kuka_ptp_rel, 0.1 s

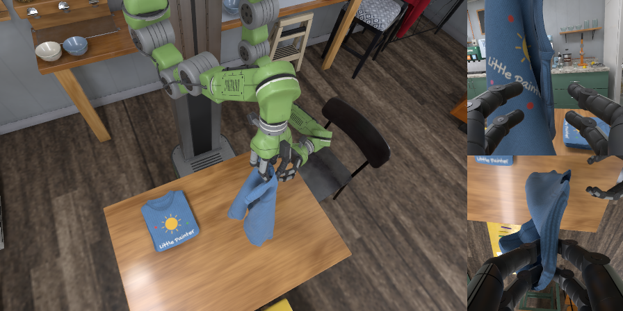R joints -13 61 62 8 62 -155 -20, 661 -77 600, 25 0 -97, -12 99 -3, 0, tips 17 -5 148, 18 9 148, -18 7 148, -18 -7 148. L joints 10 2 39 55 128 -107 33, 578 34 380, 20 -98 7, -97 -21 -12, 50, tips 19 33 147, 18 -33 147, -18 -33 147, -18 33 146. Torso joints 813. Base. Camera 881 -328 1205, -43 27 -86, 43 90 6

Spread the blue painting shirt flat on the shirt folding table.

L: PTP_REL {A1 0.16, A2 -0.53, A3 -0.15, A4 -0.28, A5 -0.89, A6 -0.12, A7 1.20}
L: GRIP(50.2)
